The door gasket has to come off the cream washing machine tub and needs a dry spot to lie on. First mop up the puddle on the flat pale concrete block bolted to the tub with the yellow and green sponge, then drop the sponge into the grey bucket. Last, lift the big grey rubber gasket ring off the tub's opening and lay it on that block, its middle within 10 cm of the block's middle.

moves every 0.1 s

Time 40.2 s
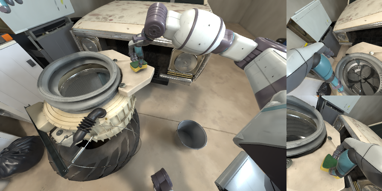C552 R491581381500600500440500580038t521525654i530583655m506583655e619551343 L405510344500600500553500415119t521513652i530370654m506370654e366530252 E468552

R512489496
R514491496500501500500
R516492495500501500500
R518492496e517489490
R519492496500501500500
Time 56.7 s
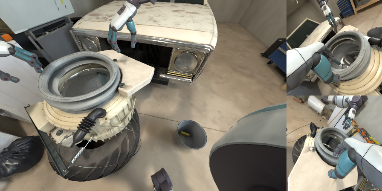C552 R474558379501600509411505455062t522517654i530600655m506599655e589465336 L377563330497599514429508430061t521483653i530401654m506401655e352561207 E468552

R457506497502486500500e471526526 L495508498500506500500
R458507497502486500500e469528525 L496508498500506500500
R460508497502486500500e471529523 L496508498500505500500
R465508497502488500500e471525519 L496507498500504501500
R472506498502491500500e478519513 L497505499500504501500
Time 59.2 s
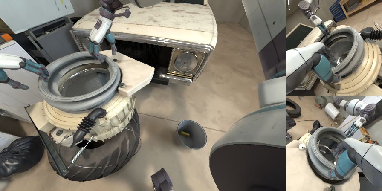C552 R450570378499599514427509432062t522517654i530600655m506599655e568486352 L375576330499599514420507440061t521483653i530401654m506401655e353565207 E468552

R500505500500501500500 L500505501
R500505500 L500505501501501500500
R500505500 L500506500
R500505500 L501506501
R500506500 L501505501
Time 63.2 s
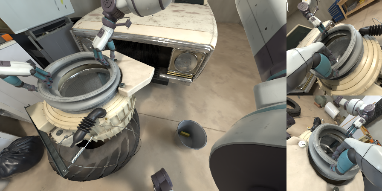C552 R449578378498599514426508433018t522538653i530576656m506577656e567490354 L376584331499599515419508442024t522464654i530420656m506420655e354570206 E468552

Lt502475492i499523493m500511496
Lt503470489i499526491m500512495
Li499525491
hold
hold
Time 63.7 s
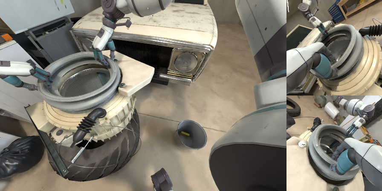C552 R449578378498599513426508433017t522539653i530576656m506577656e567491354 L377584331500599515419509443017t521458652i530420656m505420655e354570206 E468552

Lt503476492
hold
hold
hold
hold
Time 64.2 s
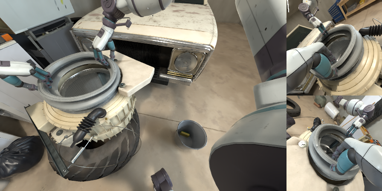C552 R449578378498599513426508433017t522539653i530576656m506577656e567491354 L377584331500599516419509443017t521458652i530420656m505420655e354570206 E468552

hold
hold
hold
hold
hold
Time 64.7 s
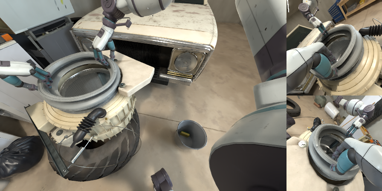C552 R449578378498599513426507433017t522539653i530576656m506577656e567491354 L377584331500599516419509443017t521458652i530420656m505420655e354570206 E468552

hold
hold
hold
hold
hold
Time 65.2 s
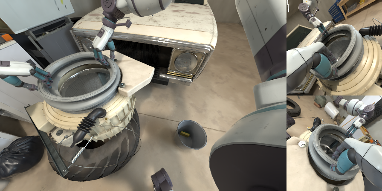C552 R449578378498599513426507433017t522539653i530576656m506577656e567491354 L377584331500599516419509443017t521458652i530420656m505420655e354570206 E468552

R501500501 L499500500
R501498501 L499498500
R501495501 L499495500
R500494501 L499494500
R500493500 L499493500
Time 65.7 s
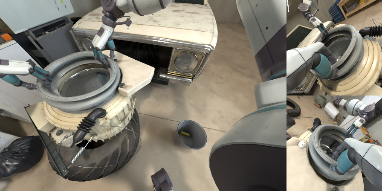C552 R449577378498599513426508433017t522540652i530577656m506577656e567490354 L377583331500599515418509443017t521458652i530420656m505420655e354569207 E468552

R500492500 L499492499
R500492501 L499492499499499502500
R500492501500501499500 L499492499
R500492502 L499492500498499501500
R499492502500500500500 L499492500
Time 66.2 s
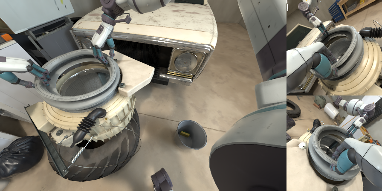C552 R449574378498599512426507433017t522540652i530577656m506577656e567489353 L377580331499599514419507442017t521458652i530420656m505420655e354568208 E468552

R499492502500500500500 L499492500
R500492501 L498491499499500501500
R499491501500501499500 L498491499498500501500
R499491502499501499500 L498491500
R499491503 L498491501498499500500
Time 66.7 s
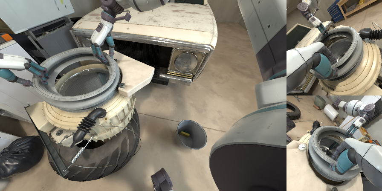C552 R449572378499599510426506433016t523540652i530577656m506577656e567489353 L377577331499599512418506443016t523457652i530420656m506420655e354567210 E468552

R499491503500500500500 L498490501
R499490502500500500500 L497489501
R499489503 L497489500499499501500
R499489503499501499500 L497489501498499501500
R499490503 L497488502
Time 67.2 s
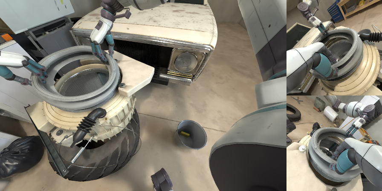C552 R450570377499600508426504433016t525541652i530577656m506577656e567489353 L377575331500600510418506442016t524457652i529421656m506420655e354565211 E468552

R499490504 L496488502499499501500
R499489504500501500500 L496487501499499501500
R500500499500500500500 L500500499500500500500
R500502500 L500502500
hold
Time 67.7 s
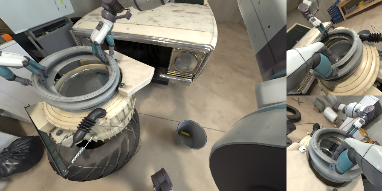C552 R450571377498600507427503432015t525541653i530577656m506577656e567489353 L378575330501600509418506443015t524457652i529422656m506420655e354566211 E468552

L498495501
hold
hold
hold
hold
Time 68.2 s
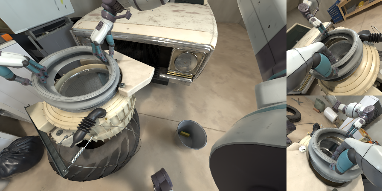C552 R450571377498600507427503432015t525541653i530577656m506577656e567489353 L378575330501600509418506443015t524457652i529422656m506420655e354566212 E468552

R500495500 L499495500
R501495499 L500495498
R502495498 L501494496
R502495497 L501494496
R502494496 L502494496
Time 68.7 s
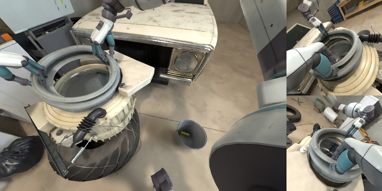C552 R451570376498600507426503432015t524541653i530577656m506577655e569488353 L379574329501600510418506443015t524457652i529422656m506420655e354566210 E468552

R502494496 L502494495
R502493496 L502494495
R502494496 L502494496
R502494497 L502494497
R502492498 L501492498
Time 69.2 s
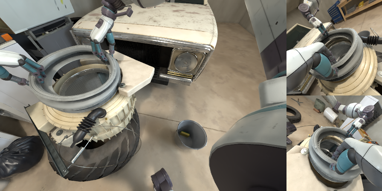C552 R452568374498600507426503432015t524541653i530577656m506577656e570487352 L380572327501600510418506443015t523457652i529422656m505420655e353565209 E468552

R501491498 L501492498
R501492497 L501492497499500502500
R501493497501500498500 L501493497
R502494498 L501493499
R501494499500501499500 L501493499498499501500
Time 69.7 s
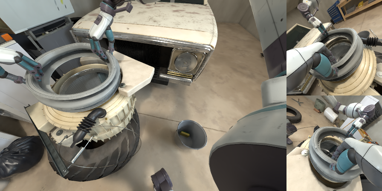C552 R452565373499600507426504432016t524541653i530577656m506577656e571485351 L380568327500600509418506443015t523457652i529422656m505420655e353563210 E468552

R501494499 L501493499
R501494500500500499500 L501493499
R501494499500500499500 L501493499498500502500
R500494499 L500493500
R500494500499500499500 L500493501
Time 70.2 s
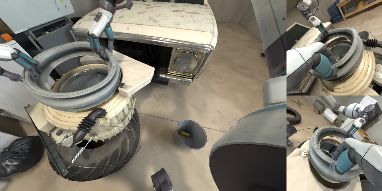C552 R452562373499600506426503433016t524541653i530577656m506577656e571484351 L380565326500600507418504442015t523457652i529422656m505420655e353562211 E468552

R500494500e501503501 L500493500
R500495500e501503501 L500493500498500501500
R501495501e500500500 L501493500
R500494501e498497499 L501493500
R500494500499501499500e498497499 L500493500
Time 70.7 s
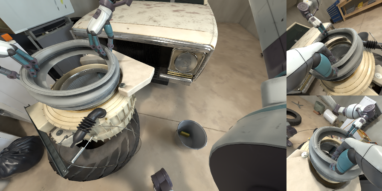C552 R452560373499600505426502432016t524541653i530577656m506577656e571485351 L381562327500600506418503443015t523457652i529422656m505420655e353560213 E468552

R500494500e498497499 L499493500498499501500
R500494501e498497499 L499493501
R500495501500500499500e497497499 L499493501
R500495500e498497499 L499494500499500502500
R499494501500500499500e498498499 L499493500
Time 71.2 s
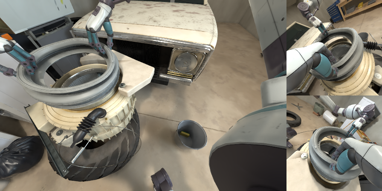C552 R452557373499600503426501433016t524541653i530577656m506577656e571485351 L380559327500600504418502442015t523457652i529422656m505420655e353558215 E468552

R499494501e498498499 L500493500498500501500
R500495501500500499500e497497499 L500493501
R500494501e498497499 L500493501
R500495500500500499500e499498499 L500495500
Re499498499 L500497499
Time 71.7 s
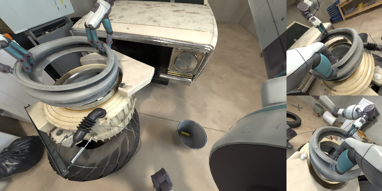C552 R452555374499600502426500432016t524541653i530577656m506577656e570485351 L380557327500600503418502442015t523457652i529422656m505420655e353557217 E468552

Re498497499
hold
hold
R502498502500500499500 L502499502
R504498505 L504498504498500501500
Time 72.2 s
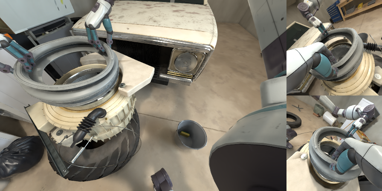C552 R452555374499600501427500432016t524541653i530577656m506577656e570485351 L380557328500600503418502442015t523457652i529422656m505420655e353557217 E468552

R507498509499501499500 L507498508
R510498512499501498500 L510498512498499501500
R512498515499500498500 L512498515498499500500e504496515
R513497516 L513497516498500500500e505495517
R514497517499500498500 L513497516498500501500e506496518
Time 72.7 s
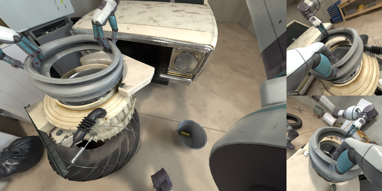C552 R458555382500600499426499432015t524541653i530576656m506577656e572487352 L386556335502600500418502442015t523457652i529422656m505420655e355555225 E468552

R514497517 L514497517498500501500e507497519
R514498517500500498500 L514498517e507498518
R515498517500500498500 L514498517498500500500e507497518
R514499517499500498500 L514499516e507496517
R514499516 L514499517498500501500e508496518
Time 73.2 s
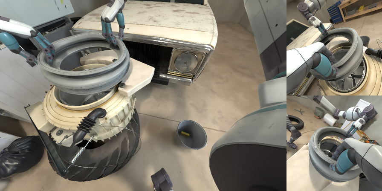C552 R465554391501600496426498432015t524541653i530576656m506577656e572489353 L394556344503600498418501442015t523457652i529422656m505420655e359554235 E468552

R514499516500501497500 L514498517498500501500e508495517
R514499517500500497500 L514498517498500500500
R514498517499500498500 L514498516
R514499517 L514500516498499501500
R515499517 L515500517
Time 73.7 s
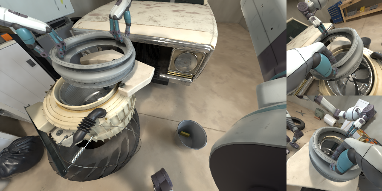C552 R473554400503600494426498433016t524541653i530576656m506577656e572491354 L401556353504600495419501442015t523457652i529422656m505420655e364553245 E468552

R515499517 L515499517499500501500
R515499517501500498500 L515499516
R515499517 L515499517
R515499517 L516500517
R516500518 L516500517e509494513
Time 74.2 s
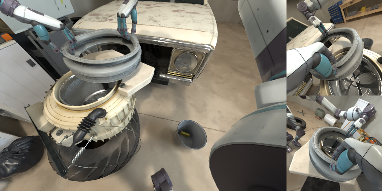C552 R481555410503600494426498433016t524541653i530577656m506577656e572493354 L409556363505600495418501442015t523457652i529422656m505420655e370552254 E468552

R516500517 L516500517
R515500516 L515500517
R514500516 L514501516
R513501516 L513500515
R513501515e498510503 L512501514
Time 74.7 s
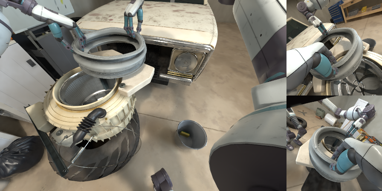C552 R489556419503600494426498432016t524541653i530577656m506577656e570496355 L417557372504600495418501442015t523457652i529422656m505420655e375550262 E468552

R513501513e498510504 L512501513
R512505512e496505502 L511504512
R508508510e494503502 L509507509
R505510507e496506502 L506510506
R504508505e498505502 L503509505
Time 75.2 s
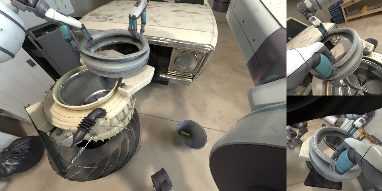C552 R493560424504600494426499433016t524541653i530577656m506577656e569501357 L422561377504600495419501442015t523457652i529422656m505420655e379550267 E468552

R503504503e498501501 L502505503
Re499499500
L501499498500500501500
hold
hold
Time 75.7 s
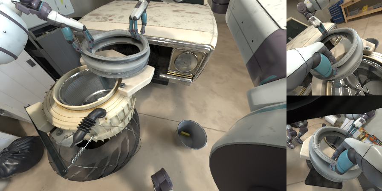C552 R494561425504600494426499433016t524541653i530577656m506577656e568502357 L422562378505600496418501442015t523457652i529422656m505420655e380551267 E468552

hold
R500500499 L500500500
R500502499 L500501500
R500503500 L500503499
R500503500 L500504499
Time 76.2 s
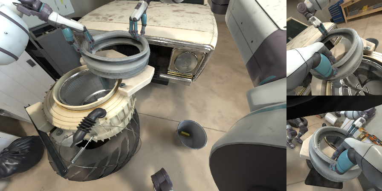C552 R494562425504600494426499433016t524541653i530577656m506577656e568502357 L422563378505600496418501442015t523457652i529422656m505420655e380552267 E468552

R500503500 L500504500
R500503499 L500503500
R500503499500500500500 L500503499
R500503500 L499504499
R500503500 L499504500
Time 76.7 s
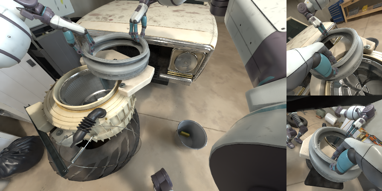C552 R494565425503600494426498432016t524541653i530577656m506577656e568503358 L422566378505600495418501442015t523457652i529422656m505420655e380554266 E468552

R500503500 L500503500
R500503500 L500503499
R500502499 L500503499
R500502499 L500503500
R501503500 L500503500
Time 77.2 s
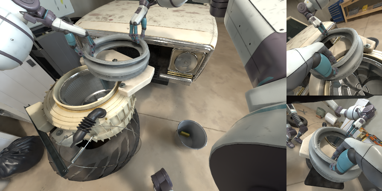C552 R493567425503600494426498432016t524541653i530577656m506577656e569504358 L422568378505600495418501442015t523457652i529422656m505420655e380555266 E468552

R501503500 L500504500
R500503500 L500504499
R500503499 L500503499
R500504499 L500503499
R500504500 L501504500
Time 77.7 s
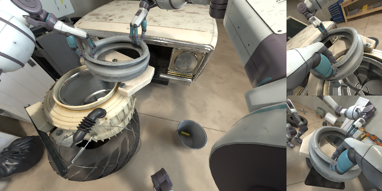C552 R494570424503600493426498432016t524541653i530576656m506577656e569505358 L422571378505600495418501442015t523457652i529422656m505420655e380556266 E468552

R500503500 L500504500
R500503500 L500504500
R500503500 L500503499
R500504500 L500503499
R501504500 L500504500e499499498
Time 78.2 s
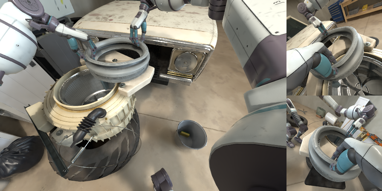C552 R493572425503600493426498432016t523540653i530576656m506577656e568506359 L422573378505600495419501442016t523458652i529422656m505421655e380558266 E468552

R501503500 L500504500e499498499
R500498500 L500497500e501499500
hold
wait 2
R500499500
hold
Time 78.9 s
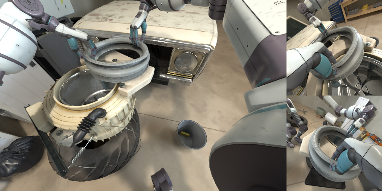C552 R494572425503600493426498432016t523540653i530576656m506577656e569506359 L422573378505600495419501442016t523458652i529423656m505421655e380558266 E468552

R500500500500500500500t501523492i500482493m500490495 L500501500500500500500t501480493i500519493m501508496
Rt499504498i500499497m500503498 Lt500498499i501502498m500496499
Rt498483501i500517499m500513499 Lt499519501i501484499m500485499
Rt498476500i500523499m500521499 Lt499525501i500477499m500480500
Rt498474500i500523500m500521500 Lt498525500i500477500m500483501
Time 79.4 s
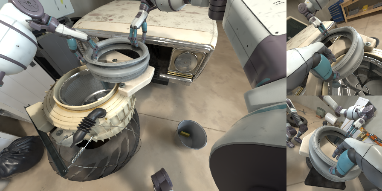C552 R493572425503600493426497433051t522522653i530594655m506593654e568506359 L422573378505600496419502442052t522478654i530405655m506405654e380558265 E468552

Rt499486500i500511500 Lt499514500i500489500m500491500
Rt500496500m500505500 L500500500t500504500i500498500
Rt500501500 Lt500499500
hold
Lt500499500
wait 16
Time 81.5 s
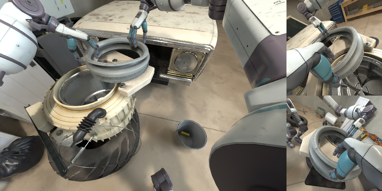C552 R494572425503600493426498432066t521515653i530601655m506601654e568506359 L422573378505600495419501442065t521485653i530399655m506399654e380558266 E468552

R500495500t500497500i500503500m500503500 L500495500t500503500i500496500m500496500
R500489500t500493500i500507500m500507500 L500489500t500507500i500493500m500493500
R500482500t500490500i500510500m500510500 L500481500t500510500i500490500m500490500
R501478499t501489500i500511500m500511500 L500477499t500511500i500489500m500489500
R501475500t501489500i500511500m500511500 L500475499t500511500i500489500m500489500
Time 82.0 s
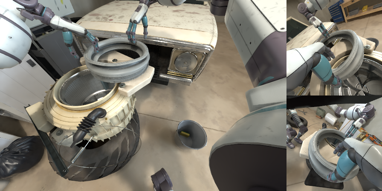C552 R494563425503600494426498432089t521504653i530613655m506613654e568503358 L422565378505600495419501442088t521496653i530387655m506387654e380555267 E468552

R501474501 L499475499
R502477501t500496500 L498477499
R503480500 L498480498
R505481498 L497481495e497488500
R509481496 L495481493e494487496
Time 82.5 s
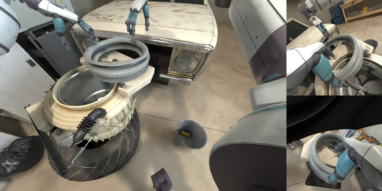C552 R496552424503600493426498433100t521498653i530618655m506618654e568498356 L420553376505600495419501442100t521502653i530382655m506382654e380548268 E468552

R513482494 L492482489
R515483493 L491482486
R518484491e522493494 L490484483
R520485490500500500500e526494493 L488485481
R524486488e529494492 L486486478
